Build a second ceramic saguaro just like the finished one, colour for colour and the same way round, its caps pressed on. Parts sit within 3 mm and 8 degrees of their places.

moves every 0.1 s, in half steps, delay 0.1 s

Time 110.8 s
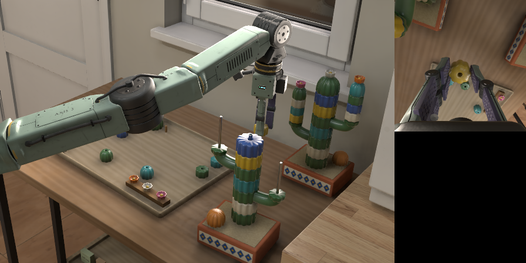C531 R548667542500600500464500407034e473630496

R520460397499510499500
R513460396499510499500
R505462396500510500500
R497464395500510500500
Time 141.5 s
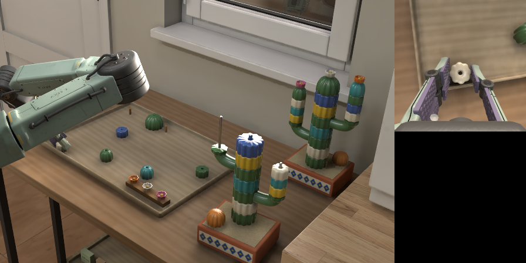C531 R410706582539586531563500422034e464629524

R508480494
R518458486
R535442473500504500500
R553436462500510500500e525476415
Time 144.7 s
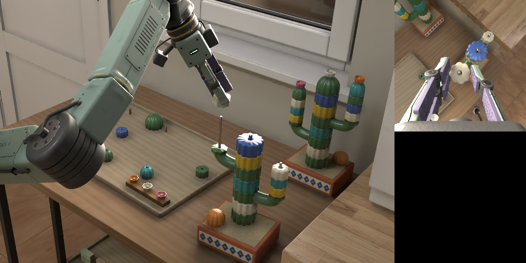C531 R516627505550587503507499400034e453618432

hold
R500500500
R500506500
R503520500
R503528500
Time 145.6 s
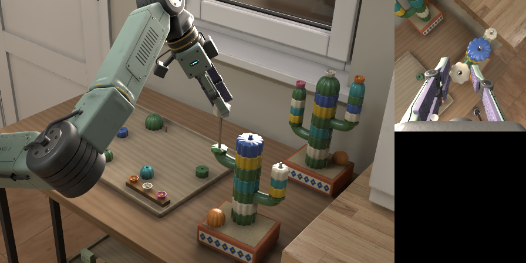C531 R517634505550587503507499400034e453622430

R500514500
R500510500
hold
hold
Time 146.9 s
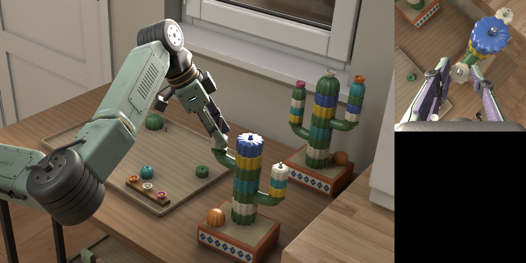C531 R516653505550586503507499400036e453632425

hold
hold
hold
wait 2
R488488508
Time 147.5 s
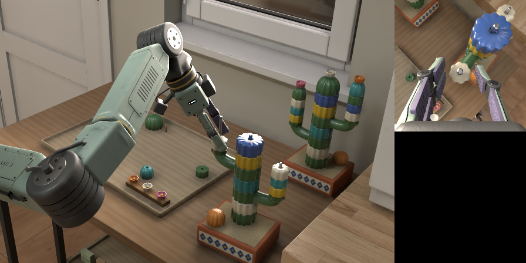C531 R516653505550586503507499400049e453632425

R473480518
R455484541500502503500e514482523
R444498560500504506500e523480537
R439512577500504506500e530478551
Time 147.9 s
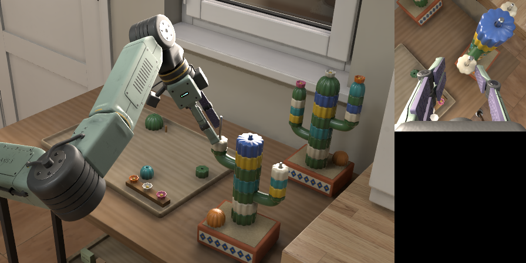C531 R509650511549587503506500400049e455628429

R436522585499506507500e536478562
R439528588499506507500
R439534588499506507500
R442538588502506507500
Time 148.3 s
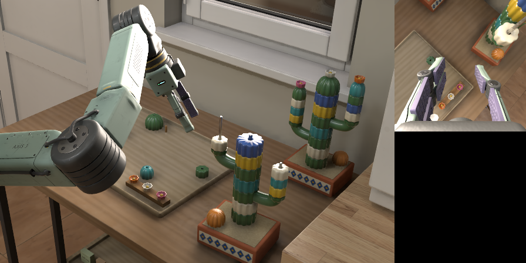C531 R496656529545589500502499400049e463623444

R444538589502506507500
R446538586502506507500
R444540589500506508500
R447544589500506508500
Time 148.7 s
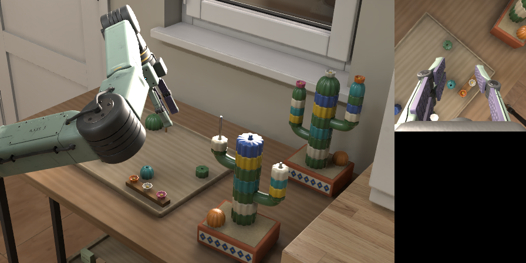C531 R485663545541591498498499400049e468621458

R447544589502504507500
R446542586502504507500
R446542586502506507500e511518596
R448544588502506507500e507524597
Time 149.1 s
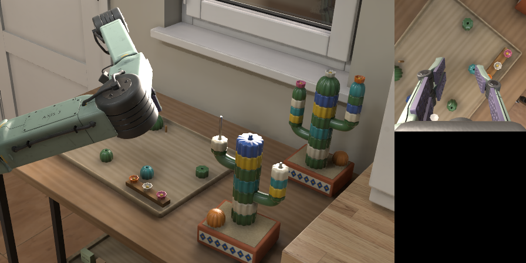C531 R472673567535593496493499400049e472623485

R449544586502506507500
R447544589502506507500
R448544588503504506500
R448546588505504507500
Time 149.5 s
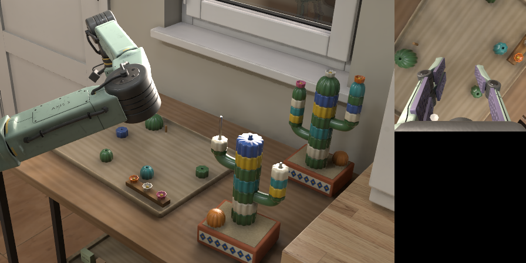C531 R461683586530595495488499401049e471628506

R450544582505506507500
R461540564503504506500
R471534547502502504500
R486518525
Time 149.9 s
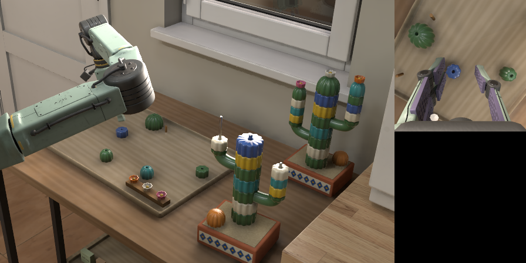C531 R451692602526596495484499401049e467633521

R495506509
hold
hold
R501516499
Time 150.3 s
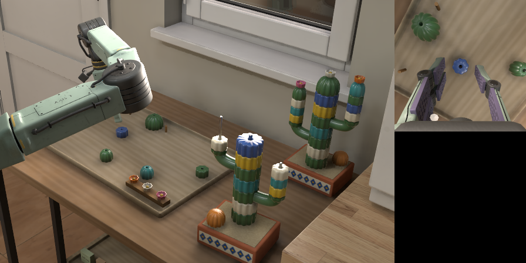C531 R450694604526597495484500401049e466634522

R503534497
R504546498
R503548500
R500540500
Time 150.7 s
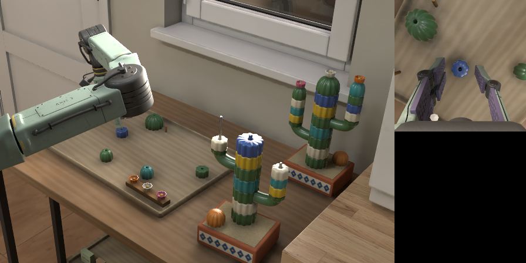C531 R450701603526597495484500401049e467638522

R500530500500500500479
R500518500
R500508500
hold
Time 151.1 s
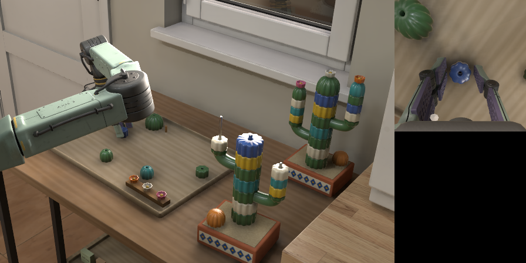C531 R450707603526597495484499401038e467640522

hold
R504478493
R512456481
R525440463
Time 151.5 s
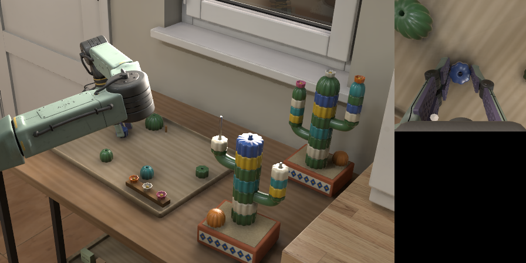C531 R451704602526597496484500401034e468637520

R538432446500498500500e518470438
R548430435500494500500
R550432429500494500500
R553436426497494500500
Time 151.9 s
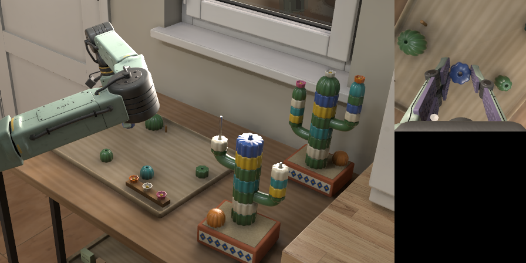C531 R459689590526597497487501401034e472631504

R554440425497494500500
R555440421
R555442421500496500500
R554444422497494500500
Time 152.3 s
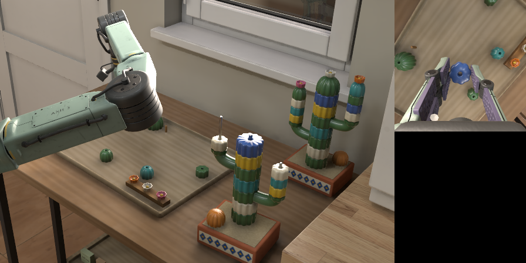C531 R470678576526597498491500400034e473626489

R555446423497494500500
R557444419499494499500
R557446419500494500500
R557446419500494500500e485498430
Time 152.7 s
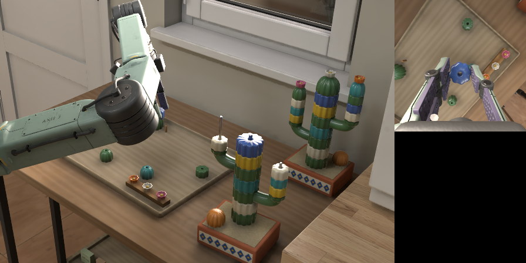C531 R483664557526596499496500400034e471623467

R557446422497496500500e485500438
R557448422497496500500
R555448421499494499500
R555446421499494499500
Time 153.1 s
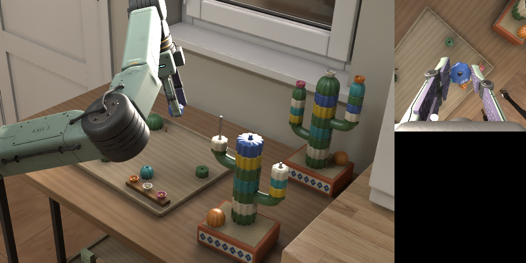C531 R495653540526597500500500400034e467623454

R557444419499494499500
R558446420500494500500
R557448419500496500500e465468461
R557448419499496499500e463462467
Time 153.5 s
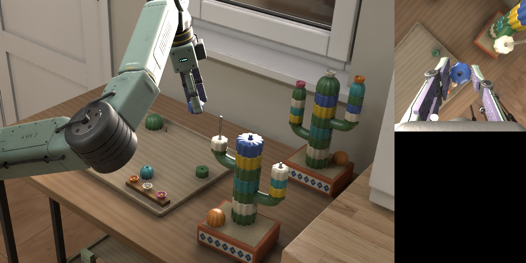C531 R507641522525597502505500400034e461619444

R551448425499494499500e482486481
R546456437e495502490
R536468451499498499500
R518484474
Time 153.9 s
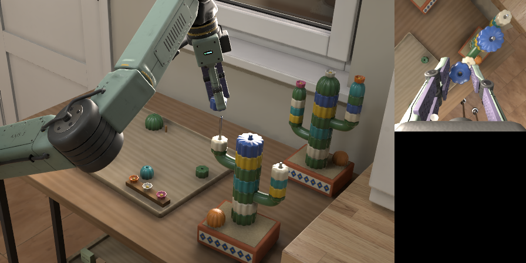C531 R518631507525597502508500400034e459617441

hold
hold
hold
hold
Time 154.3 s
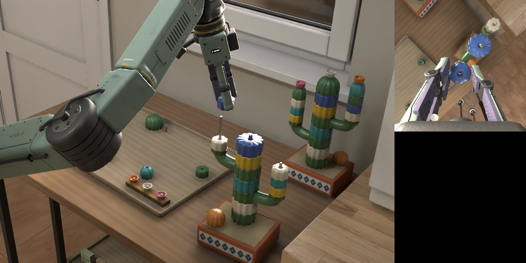C531 R519629505526596501508499400034e458617441

R500500500
R496508499
R487522499
R486528498
R493522499
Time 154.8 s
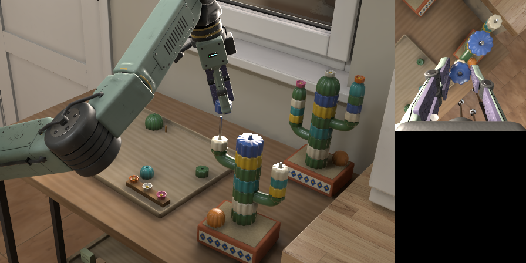C531 R517633505527596501508499400034e458619439

R499516499
R500514500
R500510500
hold
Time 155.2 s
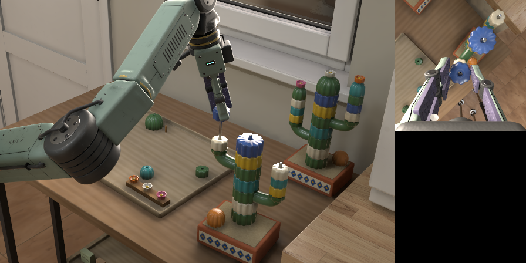C531 R517636505526597501508499400034e458620438

hold
hold
R500516500
R499534501e494504486
R500546500e486498479
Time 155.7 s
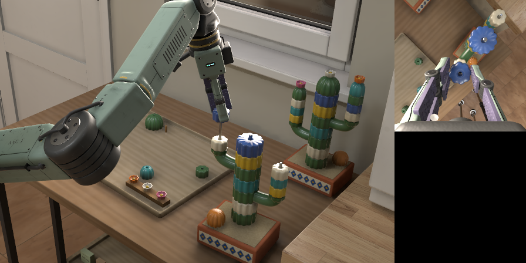C531 R517639505526596502508499400034e458621436

R499546499e489504482
R499538499
R500526500501500501515
R500514500
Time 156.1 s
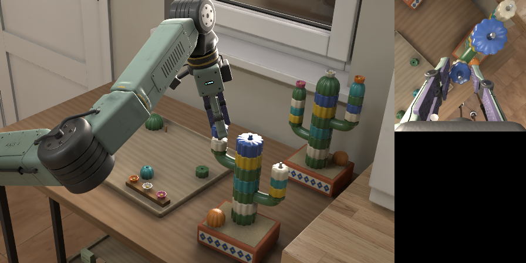C531 R517648505526596502508499400034e456623433

hold
hold
hold
hold
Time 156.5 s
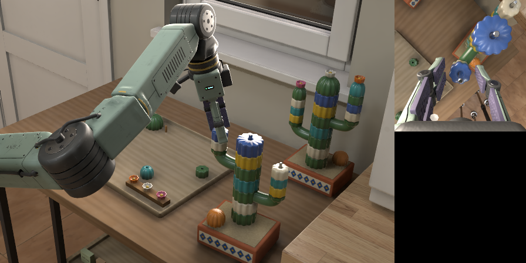C531 R517649505526597502508500400049e456624433

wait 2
R485488502
R469476504
R461476511
R461486522
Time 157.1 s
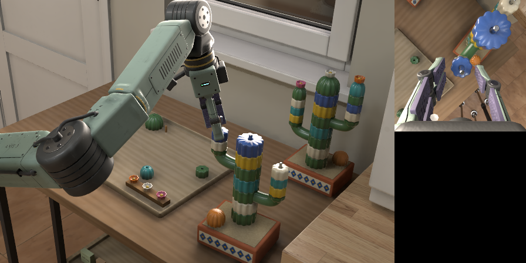C531 R514646505526597502508500400049e455622433

R468508538
R473528554
R484550566
R492564571
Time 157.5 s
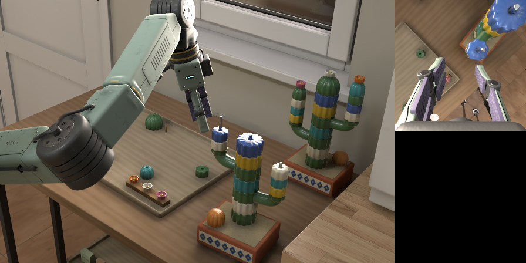C531 R506648515526597502508500400049e458621437

R500572572
R504574571
R506576568
R508578569
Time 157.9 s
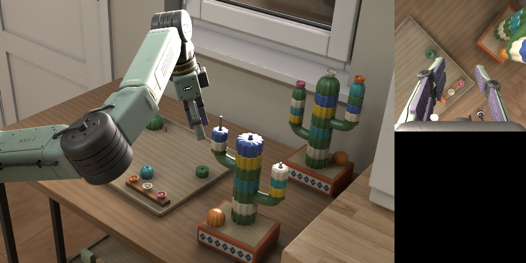C531 R506664530526597501508499400049e465626447

R508578569
R509578567
R511578566
R509574562
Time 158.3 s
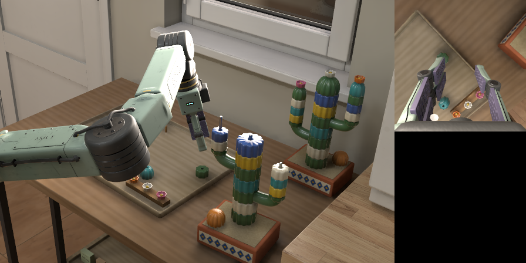C531 R508681545525597501508499400049e472633458

R505562548
R504546531
R502526515
hold
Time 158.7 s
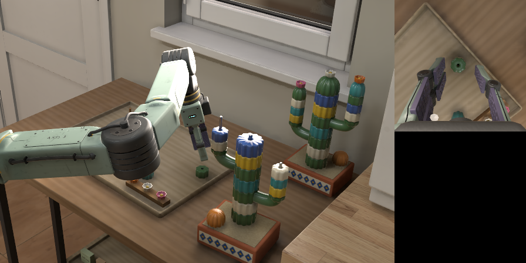C531 R509693554525597501508499400049e475638465

hold
hold
R501518499
R503536500501502499500
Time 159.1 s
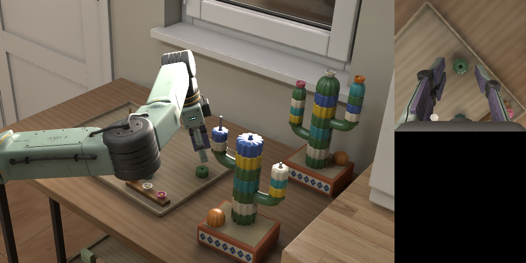C531 R509694554526597502508500400049e475638465

R501546499
R501546499500502500500
R500540500
R500530500500500500479
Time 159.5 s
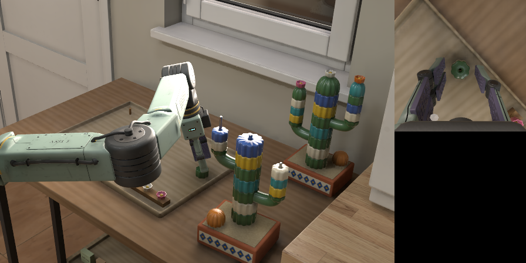C531 R509702554526597502507500400049e475642465

R500518500
hold
hold
R500500500
